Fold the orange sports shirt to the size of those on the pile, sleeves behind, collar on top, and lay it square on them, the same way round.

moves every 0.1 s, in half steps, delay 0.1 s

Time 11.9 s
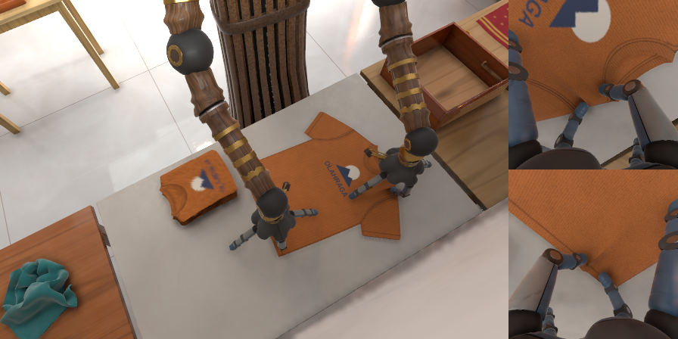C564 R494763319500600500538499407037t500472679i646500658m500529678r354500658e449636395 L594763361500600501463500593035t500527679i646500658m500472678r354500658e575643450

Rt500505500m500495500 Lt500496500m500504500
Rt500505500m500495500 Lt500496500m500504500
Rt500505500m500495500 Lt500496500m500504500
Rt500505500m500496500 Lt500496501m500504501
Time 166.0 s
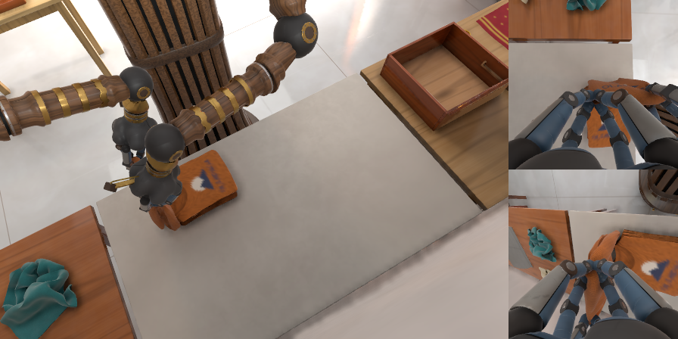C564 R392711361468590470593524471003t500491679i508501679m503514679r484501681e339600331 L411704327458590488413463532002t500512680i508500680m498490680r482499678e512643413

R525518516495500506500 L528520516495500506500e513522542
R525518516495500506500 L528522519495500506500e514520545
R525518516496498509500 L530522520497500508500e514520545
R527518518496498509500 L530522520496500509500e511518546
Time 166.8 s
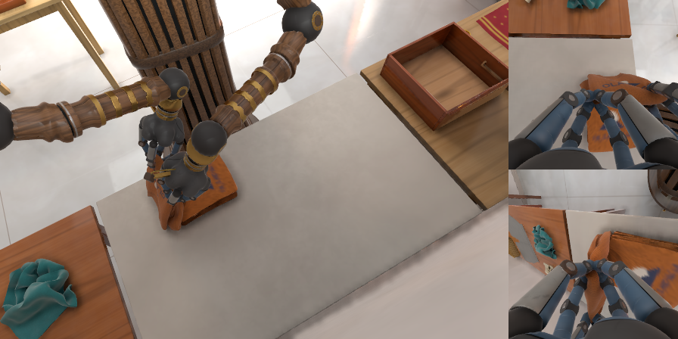C564 R402720367457583464589533469003t500491679i508501679m503514679r484501681e360616336 L423714334447583482418455535002t500512680i508500680m498490680r482499678e517653434

R527520518495500506500 L530522520497500508500e508512543
R525518516495500506500 L530522520496500509500e507510540
R525520516496500509500 L530524520496500509500e506508539
R525518516496500509500 L530522520495500506500t500485491i481500488m502521487r516501491e507506535
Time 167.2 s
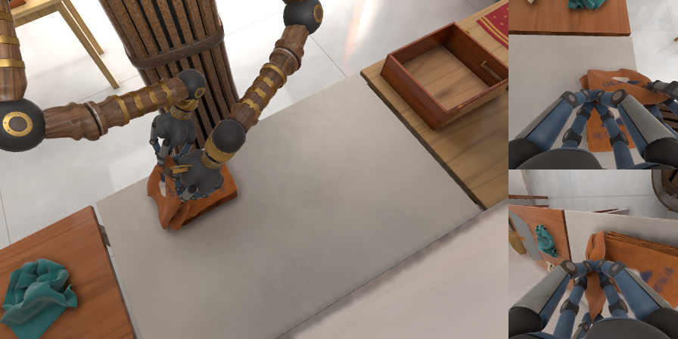C564 R408725370452578461587537468003t500491679i508501679m503514679r484501681e370622340 L429719338442578479421451536002t500512680i508500679m498490680r482499678e518656445

R525518516495498506500 L531522518495500506500
R525518516495498506500 L530524517497500508500t500486492i483500489m502519488r515501492
R524518515495500506500 L527524518498500506500
R524516515496500505500 L527522518498502506500
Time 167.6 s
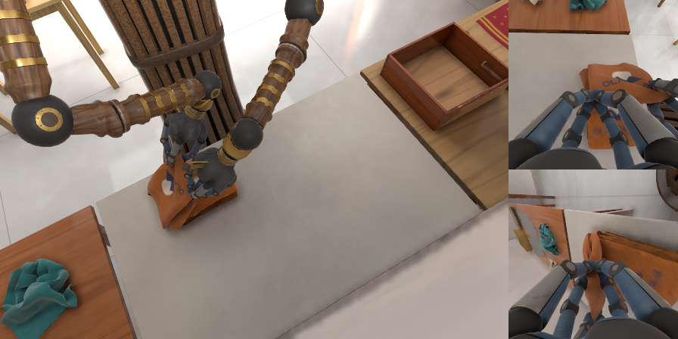C564 R414729373447574458584542467003t500491679i508501679m503514679r484501681e380628346 L436724341437574476424448538001t500512680i508500679m498490680r482499678e520658454

R522516514496500505500e550504517 L527520518497502508500
R521516516495500506500e563494512 L527522518495500506500
R522514514495500506500e554500518 L527522518495500506500
R522514514496498505500 L527520518498500506500
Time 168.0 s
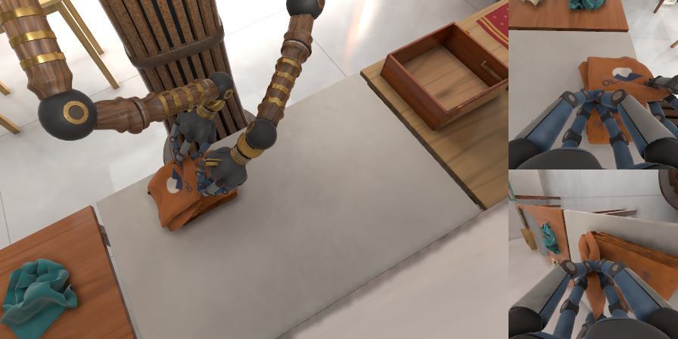C564 R419733376443569456582545465003t500491679i508501679m503514679r484501681e391630350 L442730345433570474427445540001t500512680i508500679m498490680r482499678e521658460

R520514513496498505500 L525518516498500506500
R519514512496500505500 L521518516498500506500
R519512514496500505500 L521516516496500505500
R518512513496500505500 L521516516496500505500
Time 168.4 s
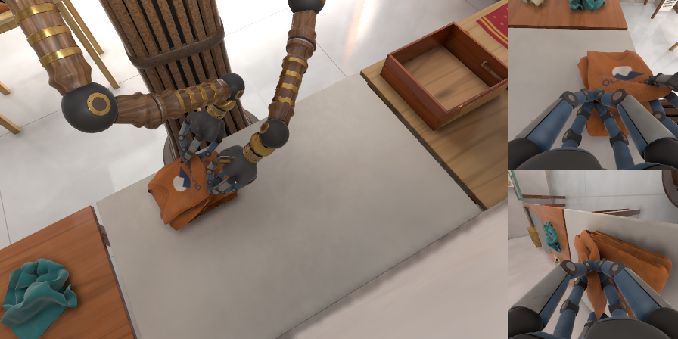C564 R424736379440565454580548464003t500491679i508501679m503514679r484501681e399633357 L448734348430566473429442541001t500512680i508500679m498490680r482499678e522658464

R518512513498500503500 L522514514498500506500
R516512512498498503500e533502519 L519514514498502506500
R516510509498498503500e540496517 L516514512498502503500
R514508508498500503500e538494516 L514512511498500503500
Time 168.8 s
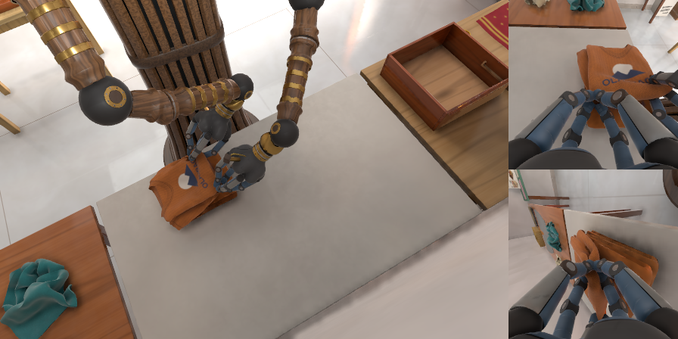C564 R428739382437562453578551463003t500491679i508501679m503514679r484501681e405635362 L453737351427562471432440543001t500512680i508500679m498490680r482499678e523658468

R513508510498500503500e532496517 L514510511498500503500
R511506508498500503500e524500518 L513510510498500503500
R510506507e517502518 L513508510498500503500
R507506508499500502500e515504516 L511508508
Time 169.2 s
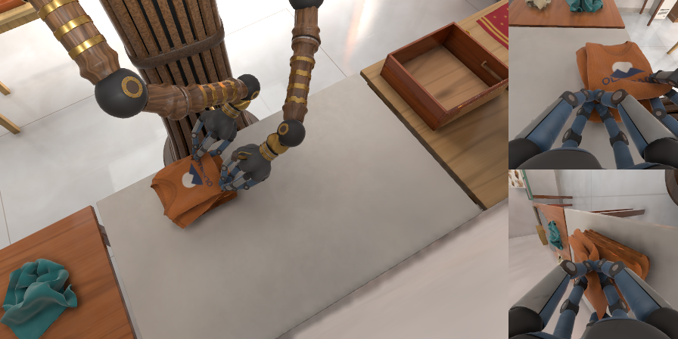C564 R431741383435559452576552462003t500491679i508501679m503514679r484501681e413635367 L456740353425559470434439544001t500512680i508500679m498490680r482499678e522659470

R507504508 L508506506499500502500
R506504505499500502500 L506504505
R505502504 L505504506499500502500
R502502504
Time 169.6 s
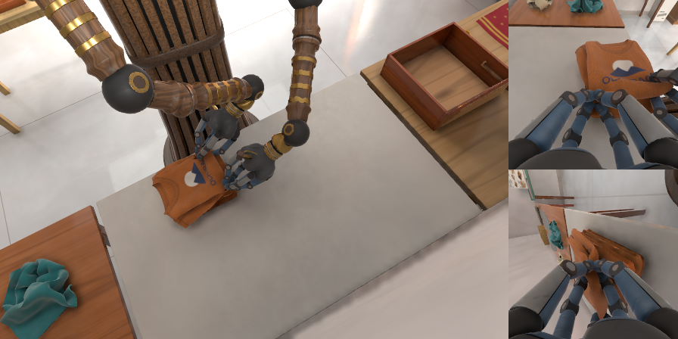C564 R433742384434557451575553461003t500491679i508501679m503514679r484501681e415636370 L459742354424558469435439545001t500512680i508500679m498490680r482499678e522659471

L500500503
hold
L499500502500500500500
hold
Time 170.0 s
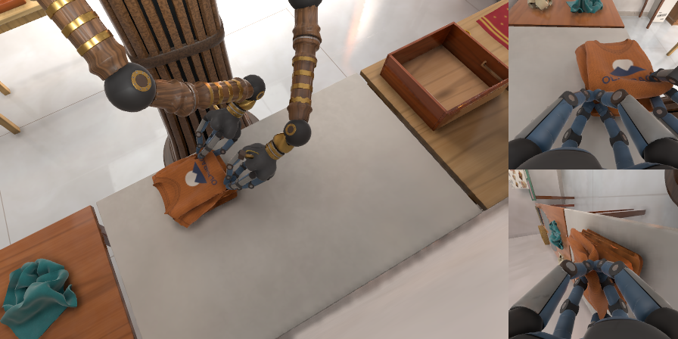C564 R434742385434557451575553461003t500491679i508501679m503514679r484501681e416636371 L460742355424557469435438545001t500512680i508500679m498490680r482499678e522659471

hold
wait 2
R497500500 L494498501
R496500499
hold
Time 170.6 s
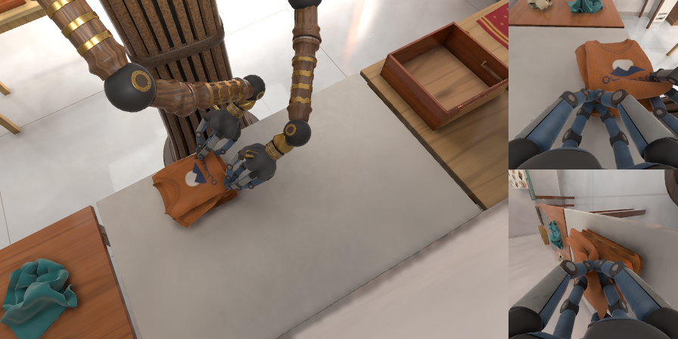C564 R434742385434557451575553461003t500491679i508501679m503514679r484501681e416636371 L459742354424557469435438545001t500512680i508500679m498490680r482499678e522659471

L497498500
hold
hold
R499500502499500502500 L499500502
L500500503
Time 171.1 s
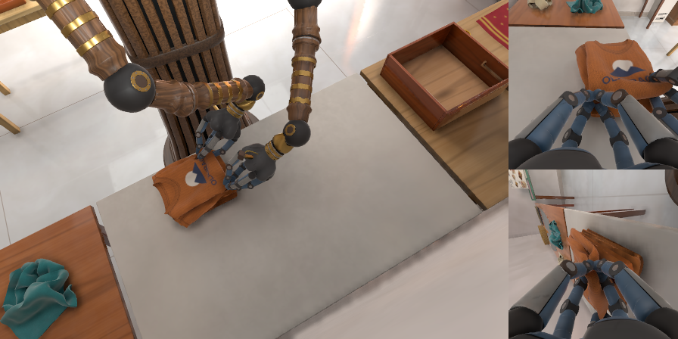C564 R434742384434557451575553461003t500491679i508501679m503514679r484501681e416636371 L459742354424557469435438545001t500512680i508500679m498490680r482499678e522659471

R502500504 L502502504499500502500
R504500505499500502500 L503502502
R504502505 L503504502499500502500
R505502504499500502500 L504504505499500502500
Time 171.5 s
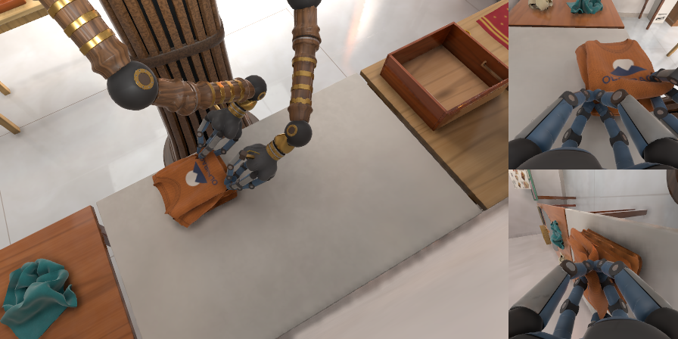C564 R435743385433556451574554460003t500491679i508501679m503514679r484501681e417637372 L460743355423556469436438545001t500512680i508500679m498490680r482499678e521659471

R505502504499500502500 L504504505499500502500m502519489
R505502504499500502500 L502504504499500502500
L502502504499500502500
R500500503 L500500503
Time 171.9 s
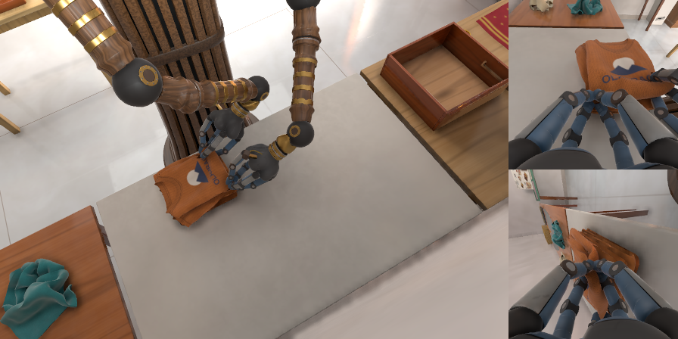C564 R436743386432554450573555460003t500491679i508501679m503514679r484501681e419637375 L461744355423555468437437546001t500512680i508500679m498490680r482499678e520660471

hold
hold
L497500500500500500500
hold
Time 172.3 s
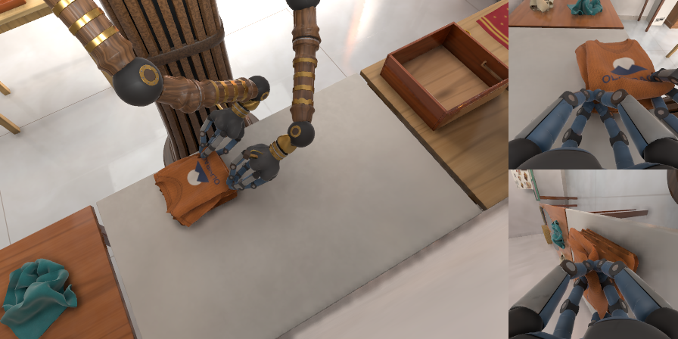C564 R436743386432554450573555460003t500491679i508501679m503514679r484501681e419638376 L462744355422554468437437546001t500512680i508500679m498490680r482499678e520660471

Rt500524484i469499476m497467477r539499473 L498498503
Rt500513490i481499484m497479484r527499481 Lt500493495i491500493m502510492r509501495
Rt500492497i506499496m497502495r502499493 Lt500509500i508500499m502495497r499501499
Rt500478500i523499500m497519501r484499498 Lt500513500i521500503m502481502r492501501
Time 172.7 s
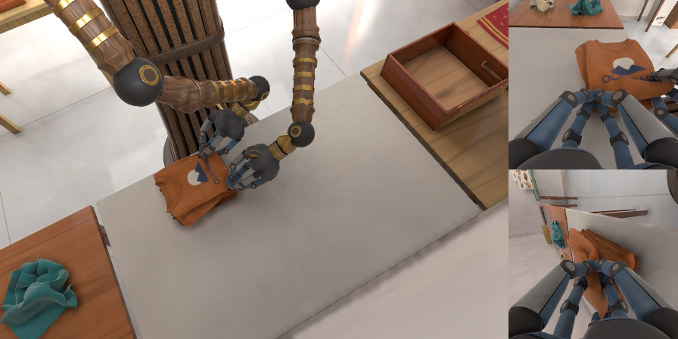C564 R436743386432554450573555460004t500491679i508501678m503514678r483501681e419638376 L462744355422554468437437546002t500512680i509500679m498490679r482499678e520660471

Rt500476501i525499502m496521502r482499499 Lt500514501i521500502m502480501r491501501
Rt500480502m497522503r480500501 Lt500511499i514500500m501485501r491501501
Rt500492500m499509501r491500501 Lt500505499i504500499m500495499r496500501
Rt500499500m500502500r498500500 Lt500501499r499500500
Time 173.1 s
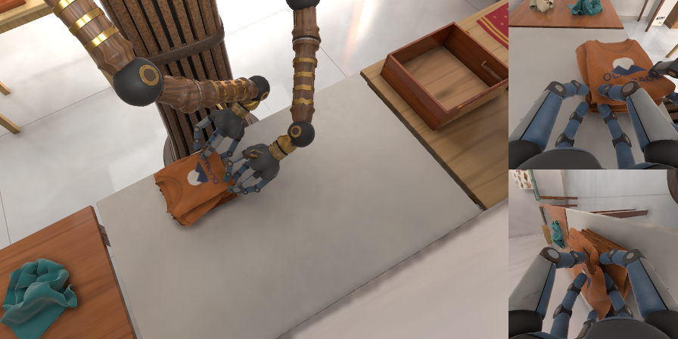C564 R436743386432554450573555460049t500466679i532500679m500535679r466500678e419638375 L462744355422554468437437546035t500527679i527500679m500472679r473500679e520660471

Rm500498500
Rm500498500r502500500
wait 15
R502498501 L499498502
R505500504 L502498504
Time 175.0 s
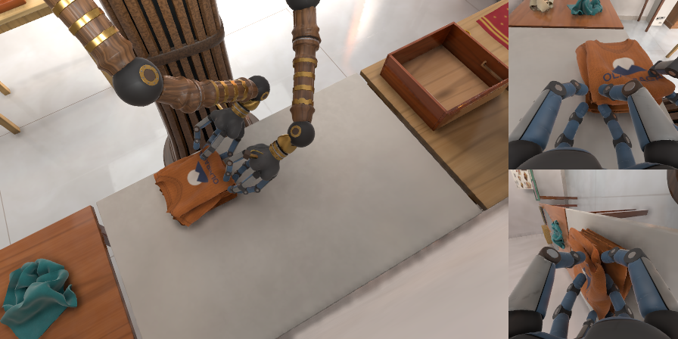C564 R436743386432554450573555460048t500466679i534500679m500534679r466500679e419638376 L462744355422554468437437546035t500527679i527500679m500472679r473500679e520660471

R508500509 L506498505
R513498512 L510498507
R519498514 L513498510
R522498514 L514498511
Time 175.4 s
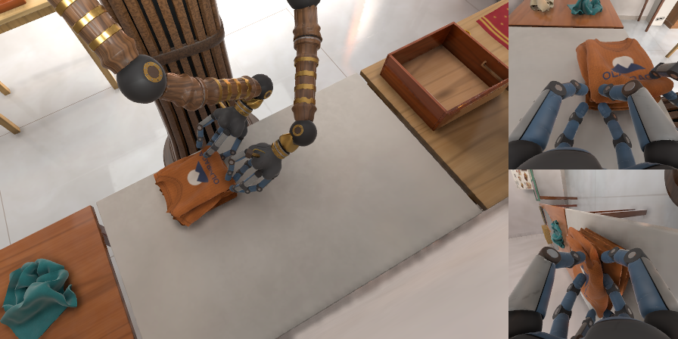C564 R439743387432554450573555460048t500466679i534500679m500534679r466500679e421638378 L464744356422554468437437546035t500527679i527500679m500472679r473500679e521659472

R524498518 L517498510e513494502
R524498518 L519496512
R526498519 L519494512
R524496518 L517494510
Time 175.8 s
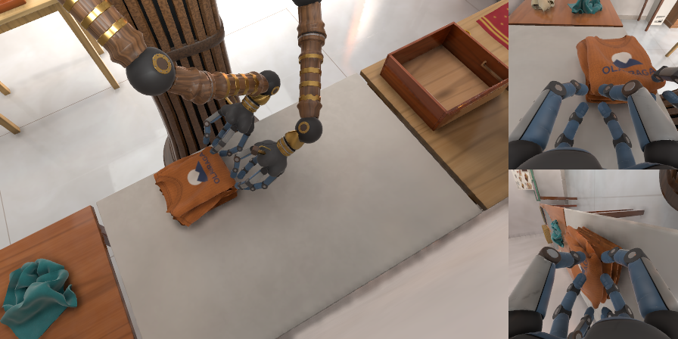C564 R445743391432554450573555460048t500466679i534500679m500534679r466500679e425638383 L468744359422554468437437546035t500527679i527500679m500472679r473500679e523658474

R521496516 L517494510
R518496516e523492520 L516494509
R516492515502500497500e522486507 L514490508501500498500
R513486512504500495500e514482491 L514486508502500497500
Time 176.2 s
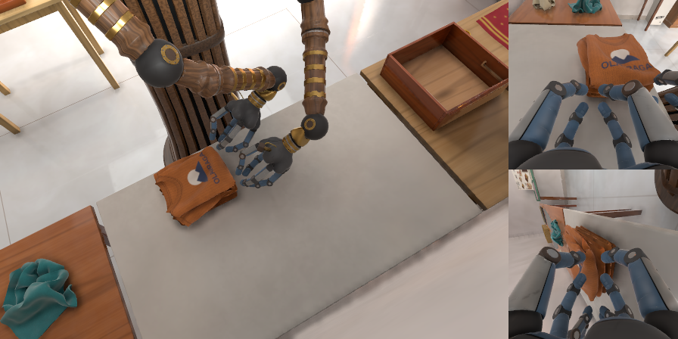C564 R450742395432554451573555460048t500466679i534500679m500534679r466500679e430637388 L472743361422555468437437546035t500527679i527500679m500472679r473500679e525657476

R512482511503500492500e512480481 L514482505504500495500
R509480512503500492500e510480477 L512478504502500494500
R508476509505500494500e510478477 L509476504501500496500
R506474509504500495500e510478477 L508474506502500497500
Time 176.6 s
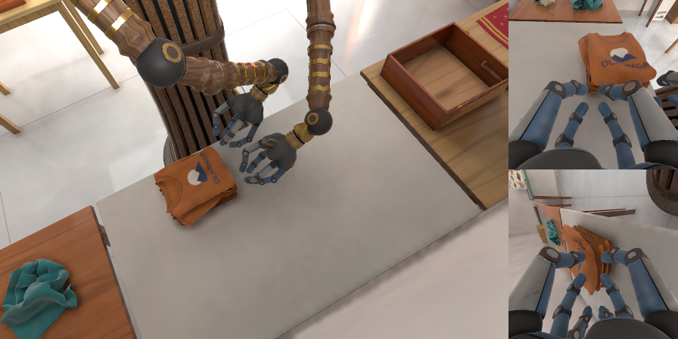C564 R454739397435559452576552462048t500466679i534500679m500534679r466500679e433633384 L476739361425558469435439544035t500527679i527500679m500472679r473500679e529655478

R504474505502500494500e511478478 L506474505502500497500
R501478506e509476482 L505476504502500497500
R500480503502502497500e511478486 L504480501
R496484505e510480487 L502484501501502498500
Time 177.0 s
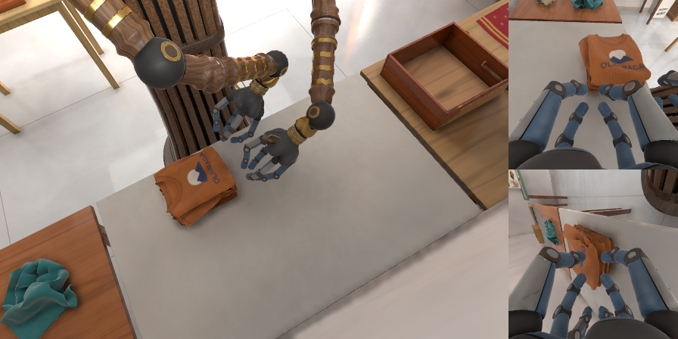C564 R455734398438562453578550463048t500466679i534500679m500534679r466500679e434628379 L478734362426560470433440543035t500527679i527500679m500472679r473500679e533653480

R499486502501500498500e512482491 L499486502
R498492503501500498500e512484494 L499490502501500498500
hold
R499498502
